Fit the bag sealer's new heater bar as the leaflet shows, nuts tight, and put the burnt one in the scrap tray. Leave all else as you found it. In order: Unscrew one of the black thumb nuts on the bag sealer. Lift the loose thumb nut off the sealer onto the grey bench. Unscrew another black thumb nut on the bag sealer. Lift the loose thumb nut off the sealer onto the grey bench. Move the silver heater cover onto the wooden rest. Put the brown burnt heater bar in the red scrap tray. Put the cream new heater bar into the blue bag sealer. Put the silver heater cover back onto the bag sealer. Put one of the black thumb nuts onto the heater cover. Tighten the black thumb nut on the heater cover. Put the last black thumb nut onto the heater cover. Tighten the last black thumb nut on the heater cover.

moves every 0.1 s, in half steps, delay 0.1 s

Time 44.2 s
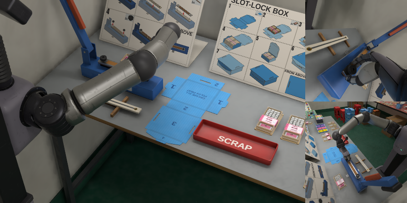C541 R484787616501600499414501551035t513515604i520563605m505563605r492534555e487723538

R496498498502636501500
R494498499502636501500
R496498500502632501500
R496498498502630501500
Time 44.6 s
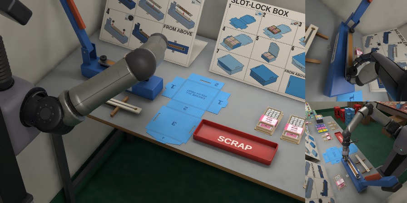C541 R483787615500600499465501594035t513515604i520563605m505563605r492534555e485713529

R502498496503624499500
R506496496501618498500
R508494497502608496500
R506496501502598496500
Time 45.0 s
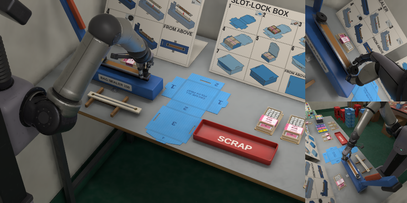C541 R484787615499600499534501594035t513515604i520563605m505563605r492534555e463693541

R501496503502576496500
R496500503501546498500
hold
hold
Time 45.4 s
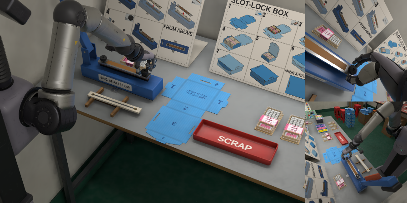C541 R484787615500600500569499573035t513515604i520563605m505563605r492534555e437690555

hold
hold
R497498501
hold
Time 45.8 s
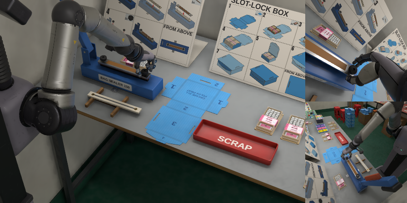C541 R484787615500600500569500572035t513515604i520563605m505563605r492534555e436691556

Rt500508500i500492500m500492500
Rt500512500i500489500m500489500
Rt500511500i500489500m500489500
Rt501507498i500497499m500498499
Rt502519493i499493497m500494496r500500498
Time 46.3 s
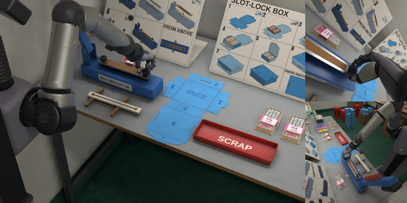C541 R484787615500600500569500572020t513522605i520555606m505555605r492534555e436691556

Rt504531486i498487494m499488493
Rt503531486i498485495m499487494r500500497
Rt503531486i497484494m500485494
R500498500500488500500r500500498
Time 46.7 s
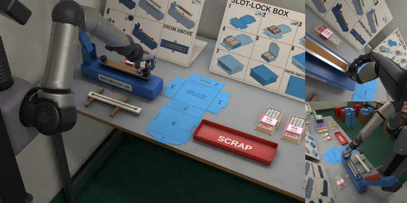C541 R484787615500600500569500572017t513525604i521555605m504554604r492534553e436691556

R499498502500468500500i497484494r500500498
R499498502500448500500r500500498
R499498502500432500500
R497498501500420500500t504531485r500500498
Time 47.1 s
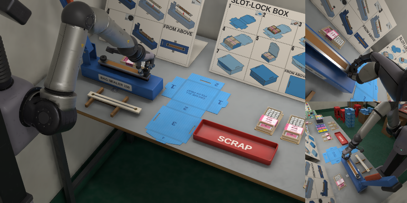C541 R484787615500600500555500584017t513524604i520555605m506554604r492534550e443690552

R496498503499412502500
R495498502499404502500
R495498502502400501500r500501499
R495496502502396501500e625618429
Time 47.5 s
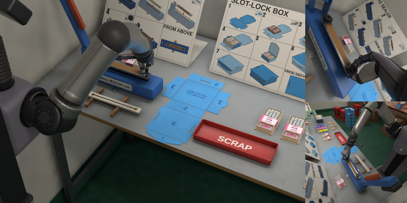C541 R484787615500600499507501600017t512524604i520554605m506554604r492534549e468696537

R496496503502394501500
R496496503500390500500t505532485i498486495r500501499
R495496502502388501500
R495496502502388501500
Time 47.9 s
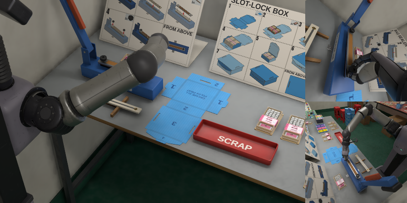C541 R484787615501600499449501586017t513524604i520554605m506554604r492535548e486714529

R495496502501388503500
R493494501499390502500
R493496501499390502500
R493496501499394502500
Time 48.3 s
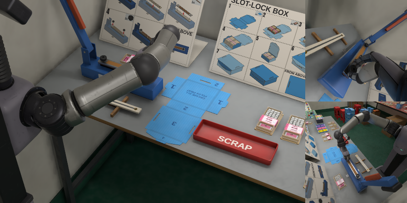C541 R484787615501600500405501532017t514524604i520555605m506554605r492536547e486726542

R494494499499398502500
R494494499499404502500
R494494499500408500500
R495494497500416500500
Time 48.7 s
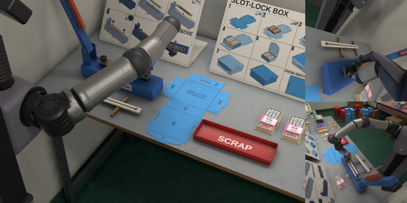C541 R484787615500600500402500482017t514524604i520555605m506554605r492536547e480731554

R496496498500424500500
R496496498500442500500
R496496498498464499500
hold
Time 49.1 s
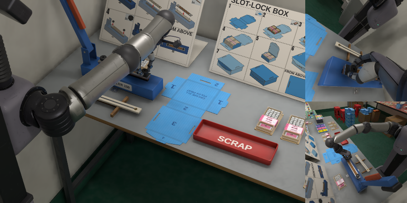C541 R484787615499600500417500444017t514524604i520555605m506554605r492536547e472736564

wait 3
Rt501517494i499492497m499493497
Rt501500500i500499500m500499500
Rt500499500i500502500m500501500
Rt500498500i500503500m501503500
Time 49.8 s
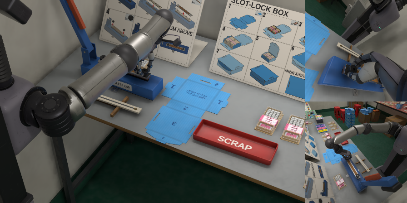C541 R484787615500600499419500441019t514523604i520555605m505555605r492536547e470736566

R496496498t500497500i500504500m500504500
Rt500493500i500507500m500508500r500499502
Rt499493500i500505500r500499504
Rt499496500m500504500r500499504
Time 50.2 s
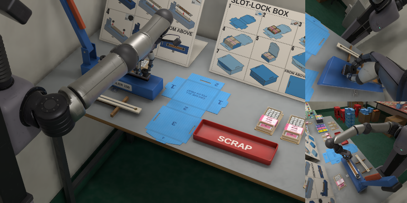C541 R484786615500600499419500441028t514519604i520560605m506559605r492535548e470736566

Rr500499505
Rr500499504
R498498499500514500500r500500503
R498498499500540500500r500500502
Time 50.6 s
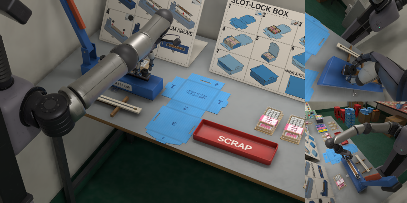C541 R484786615500600499419500441035t513515604i520563605m506563605r492534553e470736566

R498498499503568499500
R498498499503590499500
R497496501502604501500
R496496500500614500500e563464397
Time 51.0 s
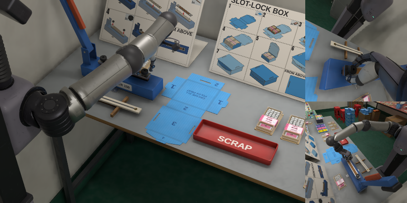C541 R484787615501600500405501468035t513515604i520563605m506563605r492534555e477733559

R496496500500622500500
R496496500502628501500
R496496500502632501500
R496496498502636501500
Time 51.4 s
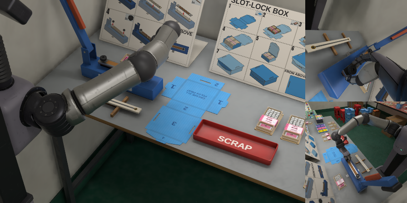C541 R484787615501600499409501543035t513515604i520563605m506563605r492534555e487724537

R496498500502636501500
R496498500502636501500
R496498500502632501500
R496498498502630501500
